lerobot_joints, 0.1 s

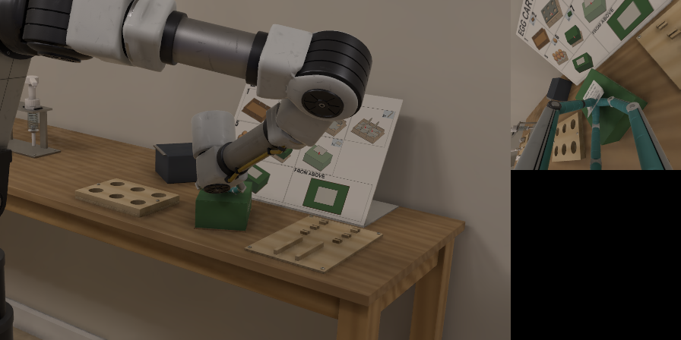R joints 76 75 -124 129 -24 -35 -81, 524 -188 84, 74 35 -57, -52 -24 -82, 0, tips 0 -6 199, 3 3 200, -5 3 199. Torso joints 372. Base. Camera -795 -969 553, 85 46 -27, 48 -87 5
{"j1.pos": 75.8, "j2.pos": 75.0, "j3.pos": -124.1, "j4.pos": 129.1, "j5.pos": -24.0, "j6.pos": -35.0, "j7.pos": -81.1, "grip.pos": 0, "thumb_x.pos": 0.0, "thumb_y.pos": -5.7, "thumb_z.pos": 199.1, "index_x.pos": 3.3, "index_y.pos": 2.5, "index_z.pos": 199.8, "middle_x.pos": -4.6, "middle_y.pos": 2.6, "middle_z.pos": 199.4, "t1.pos": 371.9, "forward.pos": 0.0, "left.pos": 0.0, "turn_left.pos": 0.0}

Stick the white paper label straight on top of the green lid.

{"j1.pos": 75.2, "j2.pos": 74.9, "j3.pos": -123.9, "j4.pos": 128.7, "j5.pos": -24.7, "j6.pos": -34.9, "j7.pos": -80.6, "grip.pos": 8, "thumb_x.pos": 0.0, "thumb_y.pos": 8.8, "thumb_z.pos": 193.6, "index_x.pos": -15.1, "index_y.pos": -8.4, "index_z.pos": 190.6, "middle_x.pos": 11.6, "middle_y.pos": -7.1, "middle_z.pos": 191.3, "t1.pos": 371.9, "forward.pos": 0.0, "left.pos": 0.0, "turn_left.pos": 0.0}
